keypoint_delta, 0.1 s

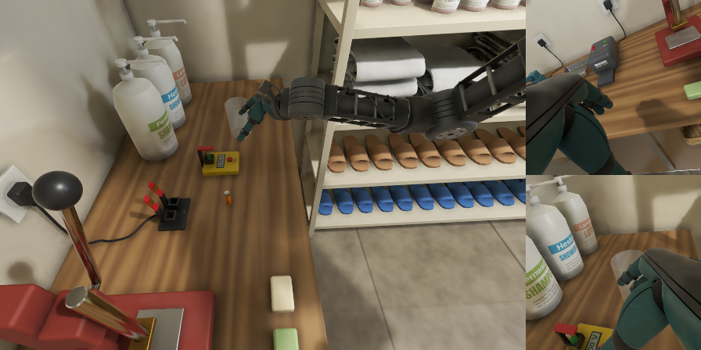R -75 417 570, -71 71 -2, -3 0 100, 71, tips 15 -12 123, 15 105 124, 6 43 74, -10 41 66. L 233 348 -48, -6 100 5, 92 4 38, 96, tips 15 12 123, 21 -106 124, 4 -106 125, -13 -107 122. Camera 581, -3 74 68, 100 4 0

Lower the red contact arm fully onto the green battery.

done
